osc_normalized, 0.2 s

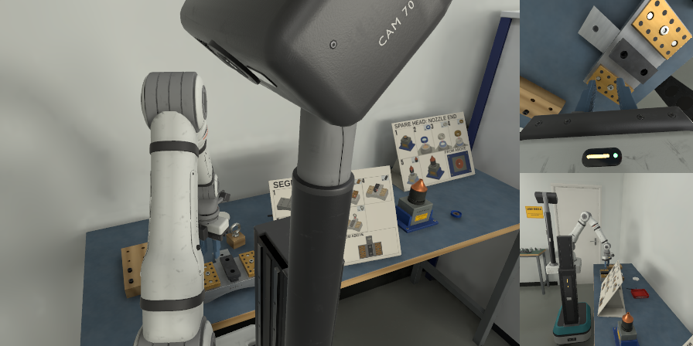R -111 -420 115, 0 0 -100, -66 75 0, 31. Base. Camera 79 369 806, -36 -81 -47, -91 41 0

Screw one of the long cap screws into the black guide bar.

[0.125, -0.040, -0.006, 0.002, 0.002, 0.216, 0.43, 0.000, 0.000, 0.000]
